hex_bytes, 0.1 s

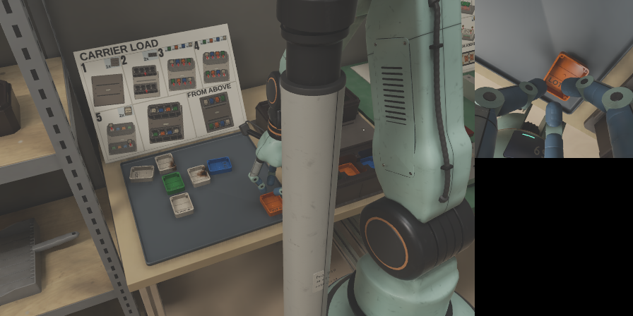R 60 669 651, -12 99 -5, 92 13 38, 19, tips 0 -17 147, 15 8 147, -15 9 146. Base. Camera 744, -2 67 75, 100 2 0

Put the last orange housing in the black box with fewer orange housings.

7FF80384F800800800DE3800800800800800800800800800800800800
